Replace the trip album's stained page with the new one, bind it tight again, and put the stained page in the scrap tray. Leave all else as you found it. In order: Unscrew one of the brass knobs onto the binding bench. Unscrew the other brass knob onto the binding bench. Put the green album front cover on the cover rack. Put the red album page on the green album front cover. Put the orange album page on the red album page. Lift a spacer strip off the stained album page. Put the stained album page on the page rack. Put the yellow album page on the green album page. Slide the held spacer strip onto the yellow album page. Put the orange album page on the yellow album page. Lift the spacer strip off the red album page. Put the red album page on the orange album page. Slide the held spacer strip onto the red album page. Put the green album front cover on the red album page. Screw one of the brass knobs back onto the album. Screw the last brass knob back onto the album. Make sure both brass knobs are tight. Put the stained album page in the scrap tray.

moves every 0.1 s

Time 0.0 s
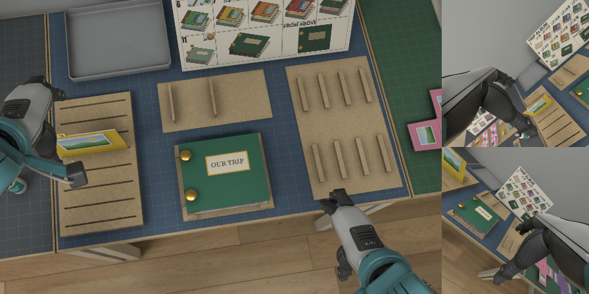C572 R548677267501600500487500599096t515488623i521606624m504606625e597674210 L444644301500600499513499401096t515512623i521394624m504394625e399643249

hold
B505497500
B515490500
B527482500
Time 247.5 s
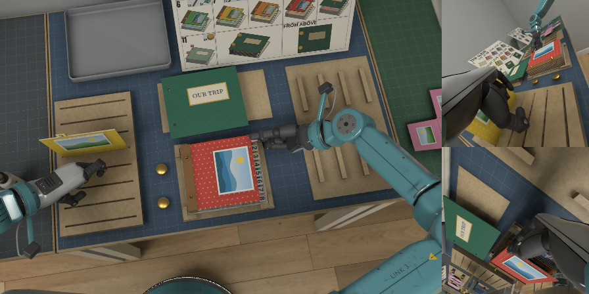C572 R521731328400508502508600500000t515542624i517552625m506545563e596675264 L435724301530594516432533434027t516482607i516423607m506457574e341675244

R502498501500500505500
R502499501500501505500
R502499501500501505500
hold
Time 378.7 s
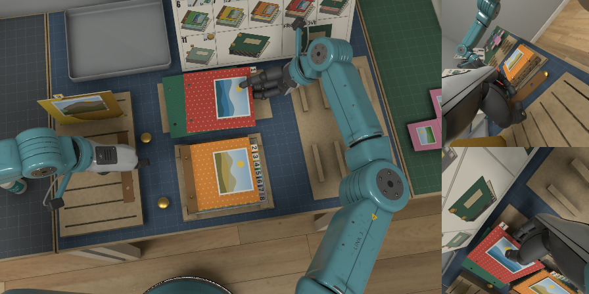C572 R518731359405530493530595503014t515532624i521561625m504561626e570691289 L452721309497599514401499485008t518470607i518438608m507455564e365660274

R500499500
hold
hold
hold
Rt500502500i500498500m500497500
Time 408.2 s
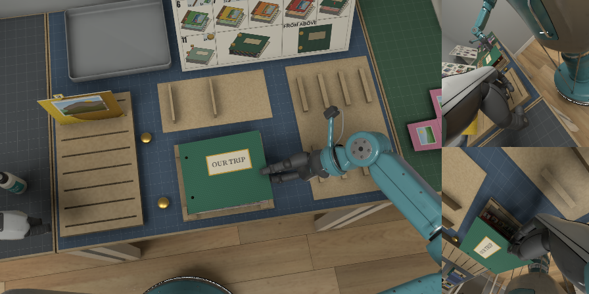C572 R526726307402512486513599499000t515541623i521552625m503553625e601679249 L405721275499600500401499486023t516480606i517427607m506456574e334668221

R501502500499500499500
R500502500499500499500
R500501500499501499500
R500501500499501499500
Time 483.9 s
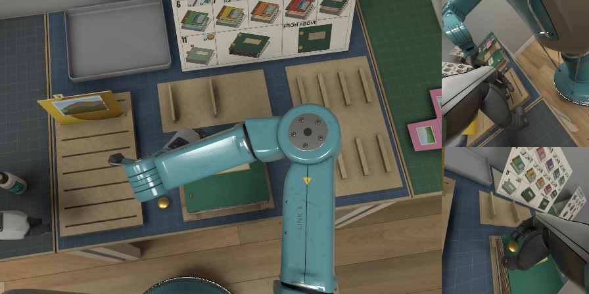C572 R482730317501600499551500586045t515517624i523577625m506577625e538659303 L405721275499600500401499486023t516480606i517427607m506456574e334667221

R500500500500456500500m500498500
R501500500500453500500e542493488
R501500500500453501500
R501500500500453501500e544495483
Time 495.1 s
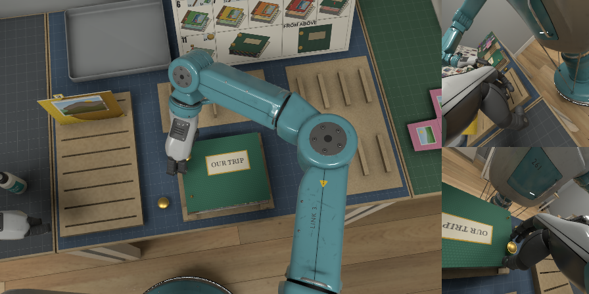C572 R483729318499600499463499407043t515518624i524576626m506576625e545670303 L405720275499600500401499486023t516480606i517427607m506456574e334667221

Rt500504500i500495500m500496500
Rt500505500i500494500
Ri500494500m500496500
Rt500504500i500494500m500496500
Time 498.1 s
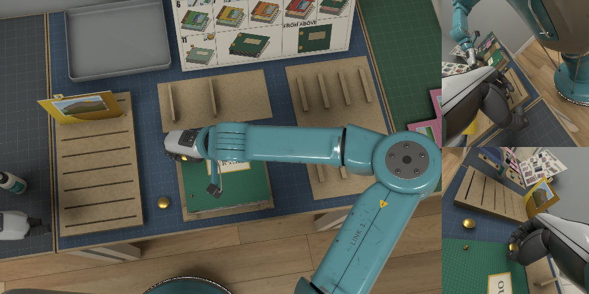C572 R483729317500600500412500548014t512532624i523558624m507565625e571657291 L405721275499600500401499486023t516480606i517427607m506456574e334668221

R501500502500540499500
R501501502500545499500
R501501503500549499500t510523491i499493497m497482492
R503501503500550499500e464505519
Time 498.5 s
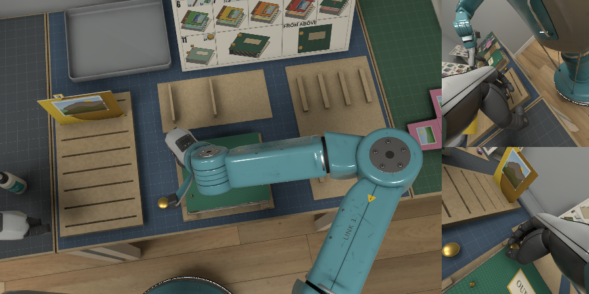C572 R482729316500600499456501590010t516535623i523555623m507566626e565664295 L405721275499600500401499486023t516480606i517427607m506456574e334667221

R504500503501550499500t504521492i499496499m498480491
R505502502500549498500t498514495m499480492e454500517
R506503500499549498500t497515494i499496499m499486495
R505503497498548498500i499493498m499488496e455496510
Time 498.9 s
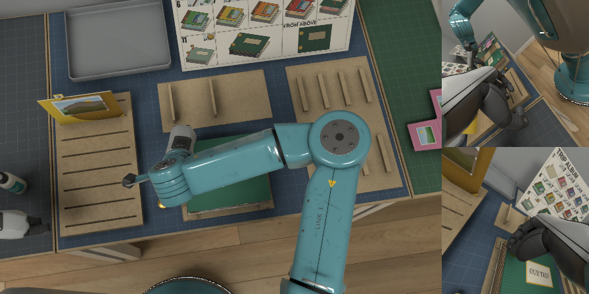C572 R481729318498600501525500597000t522545620i522553623m507562625e547664303 L405721275499600500401499486023t516480606i517427607m506456574e334668221

R505502495498541498500t496512495m499487495e460487505
R505502495499531497500e469482502
R505502494499519498500t497514493i499493497m499485494
Rt498515493i499495498m499484494
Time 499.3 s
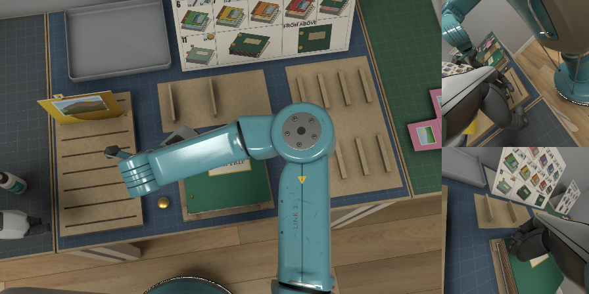C572 R481729318499600501565500576000t520544621i522549622m507564625e534659304 L405721275499600500401499486023t516480606i517427607m506456574e334668221

hold
Rt499516492i499498499
Rt498515493i499496498
Rt498509496i499498499m498490497
Rt500502500i500499500m500498500
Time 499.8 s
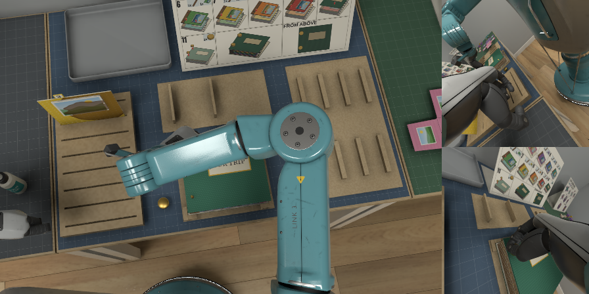C572 R481729318499600501566499575000t521544621i522549622m508564625e534659304 L405721275499600500401499486023t516480606i517427607m506456574e334668221

R506502493498497499500t500499500i500501500m500501500
R506502493498488499500t500498500i500502500m500501500e509494498
R506502495498477498500t499497500m500501500
R506502495498464498500t498497500i499501499m500502500
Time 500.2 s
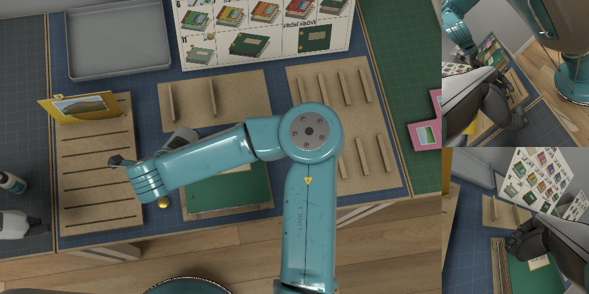C572 R481729318500600501546500589002t523543621i523554623m508566626e537657303 L405721275499600500401499486023t516480606i517427607m506456574e334667221

R506503496499456499500t496487502i501509501m500507500e538493492
R506502497499453499500t492477502i500519501m499514499
R505502498499452499500t490472502i500524501m499517499
R503500499500452500500t492480501i499521500m498509500e545496482
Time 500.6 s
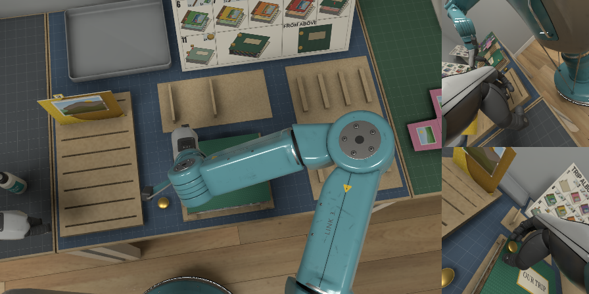C572 R483730317500600500480500598045t515518624i524575625m507581625e555655299 L405720275499600500401499486023t516480606i517427607m506456574e334668221

R501500499500452500500t498494500i500507500m499500500
R501500500500452500500t501503500i500498500m499494500
R502501501500455500500i500494500e520489486
R501500501500463500500i500496501
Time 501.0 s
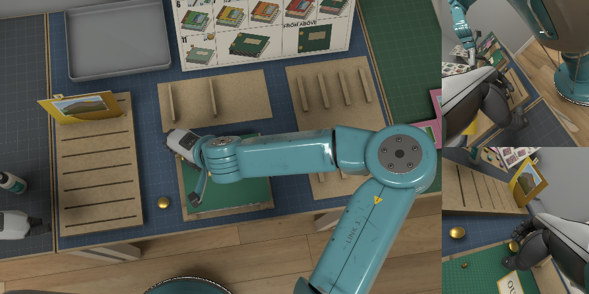C572 R484730317500600500424500565044t515517624i524577625m506577625e567652292 L405721275499600500401499486023t516480606i517427607m506456574e334667221

R500499501500470500500e496478496
R500500500499474500500 Le500501500
R500499502500476501500
R500501503500478501500e503509501
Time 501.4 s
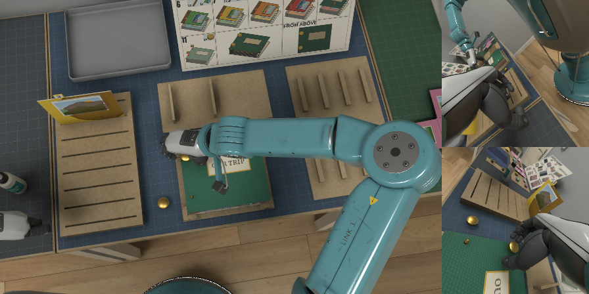C572 R483730317500600500405500532043t515518624i524575626m506576625e565644291 L405721275499600500401499486023t516480606i517427607m506456574e334667221

R499499502501478500500
R500500498500477500500e512536503
R500500499500473500500e509542504
R501501501500465500500
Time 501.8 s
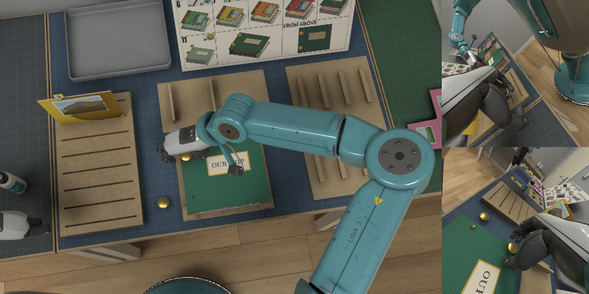C572 R483729317500600500400500502043t515518624i524575626m506576625e569657292 L405720275499600500401499486023t516480606i517427607m506456574e334667221

R501501501500456500500
R500500501500452501500
R499500500500452501500
R499500500500452500500
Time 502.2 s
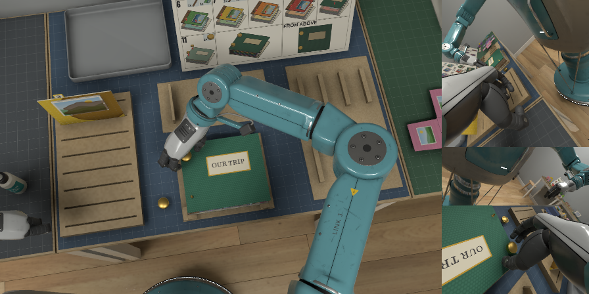C572 R483729318498600499426498433043t515518624i524575626m506576625e559668298 L405720275499600500401499486023t516480606i517427607m506456574e334667221

R499500500500456500500e461503514
R500500500501465499500
R501500500501476499500
hold
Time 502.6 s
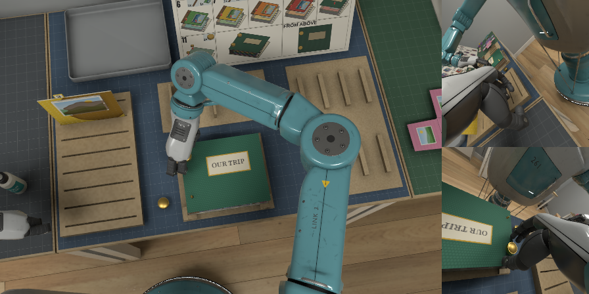C572 R483729318499600499462499407043t515518624i524575626m506576625e546670303 L405720275499600500401499486023t516480606i517427607m506456574e334667221

R500501500500497499500
hold
hold
R500500500501500500500
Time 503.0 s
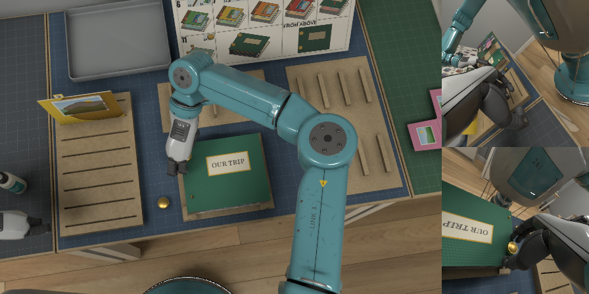C572 R483729318499600499463499407043t515518624i524575626m506576625e545670303 L405720275499600500401499486023t516480606i517427607m506456574e334667221

R499499501
hold
R499500502501500500500
hold
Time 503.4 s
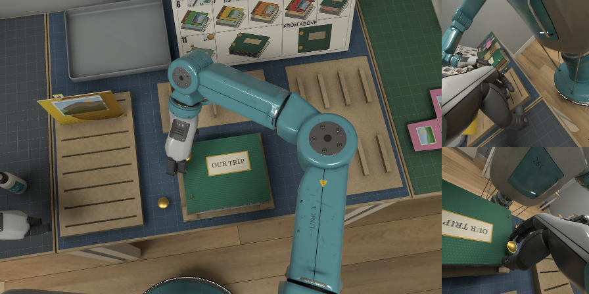C572 R483729318499600500463500407043t515518624i524575626m506576625e545669303 L405721275499600500401499486023t516480606i517427607m506456574e334667221

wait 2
Rt500504501i500494500m500496501
hold
Rt500504500i500494500m500496500
Rt500505500i500494500m500495500
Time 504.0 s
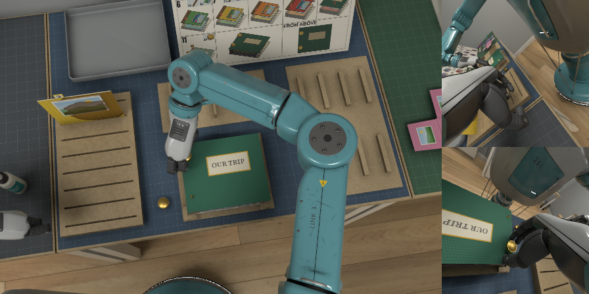C572 R483729318499600501463500407035t515521625i524570626m506572626e545669303 L405721275499600500401499486023t516480606i517427607m506456574e334667221

Rt500506500i500494500m500495500
Ri500494500m500495500
Rt500505500i500494500m500495500
Rt500506500i500499500m500495500
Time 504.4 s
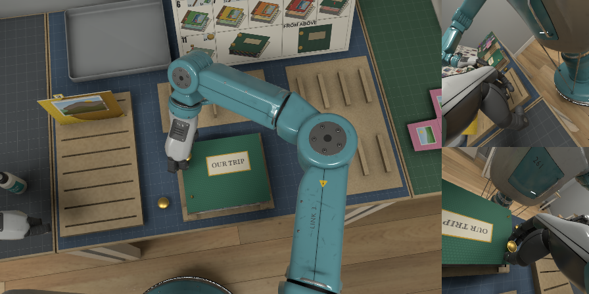C572 R483729318499600501463500407023t516527625i524564626m506566625e545669303 L405720275499600500401499486023t516480606i517427607m506456574e334667221

Ri500500499m500495500
Rt500506500m500495500
R500500500t500508497i499492498m500496498
Rt502523491i498484495m500489494
Rt503529488i497482495m500486493
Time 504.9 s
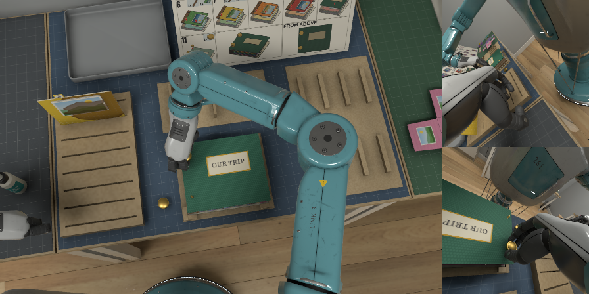C572 R483729318499600501463500407015t516532624i525562625m506562625e545669303 L405721275499600500401499486023t516480606i517427607m506456574e334667221

hold
Rt503531486i496482493m499486493
Rt503534484i496480492m499485493
Rt504538481i496478491m499483492
Rt504537481
hold
R500499500500501500500
R500500500500503500500
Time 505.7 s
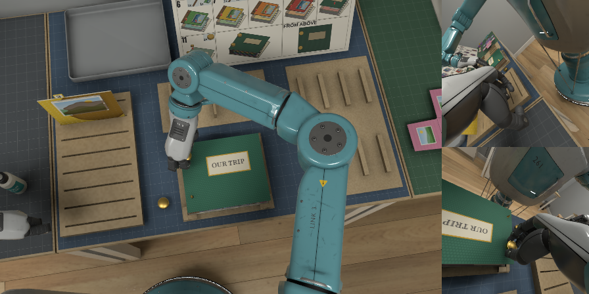C572 R483729318499600500462500407013t516533624i526562626m506561624e545669303 L405721275499600500401499486023t516480606i517427607m506456574e334667221

R500500499500507500500
R500500499500511500500
R500500499500514500500
R500500500500516500500e514496496
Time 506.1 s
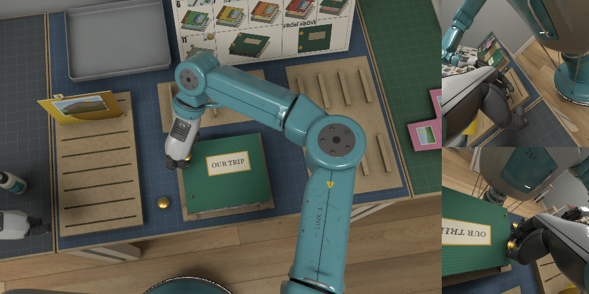C572 R483729318500600500449500414013t514533624i526561626m506561625e549670302 L405721275499600500401499486023t516480606i517427607m506456574e334667221

R500500500500517500500
R500500500500517500500
R500500500500517500500
R500500500501517500500t511536481m500482491
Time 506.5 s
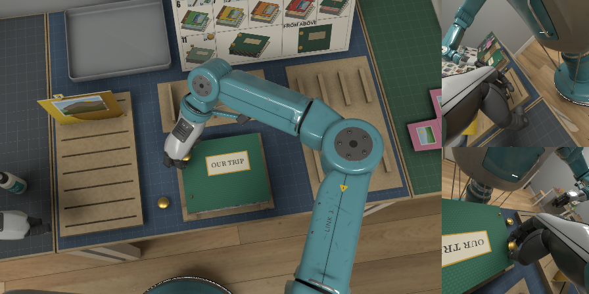C572 R483729318500600500430500429012t509534623i526559625m506562625e555669300 L405721275499600500401499486023t516480606i517427607m506456574e334667221

R500499500501516500500
R500499501500513500500t515536481
R500499501500510500500
Rt517536482m496480490
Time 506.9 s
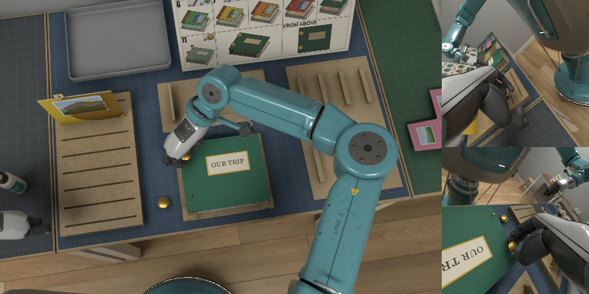C572 R483729318500600500417500444011t507534623i526558625m509564625e560668298 L405721275499600500401499486023t516480606i517427607m506456574e334667221

hold
Rt519536481
hold
Rt520536481i494481491
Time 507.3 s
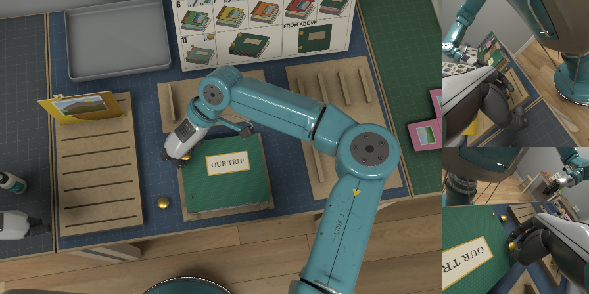C572 R484730318500600500417500444009t508536623i527559625m501560624e560668298 L405720275499600500401499486023t516480606i517427607m506456574e334667221

Rt511519493i496489496m503492496
Rt499499500i499499500m500502501
R499500499t498498500i498500500m500503501
Rt499498500i498501499m499503500
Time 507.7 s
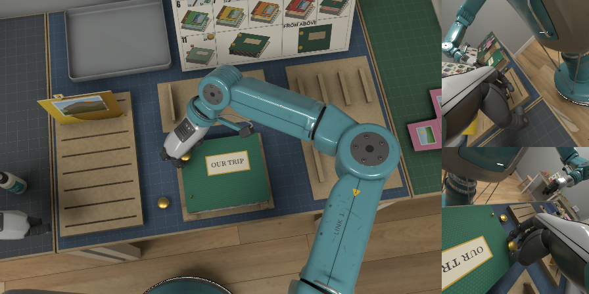C572 R484729318500600500417500445012t507534623i528560626m501562625e560668298 L405720275499600500401499486023t516480606i517427607m506456574e334667221

Rt500498500i499501499m500503500
Rt501498500i499502500m500503500
Rt504490501i500509500m501509501
Rt507484501i498516500m502515501
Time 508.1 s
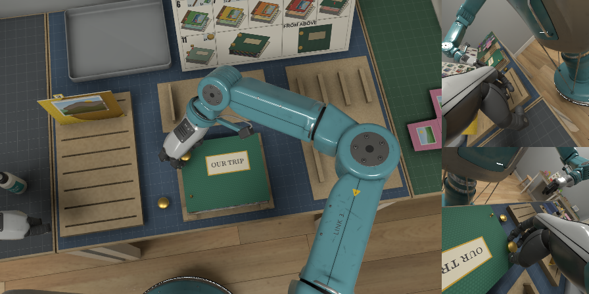C572 R483729318500600501417500445021t508529623i527564625m501567625e560668298 L405721275499600500401499486023t516480606i517427607m506456574e334667221

Rt506488501i497514500m503511501
Ri497506500m504505500
Rt502499500m503499500
hold
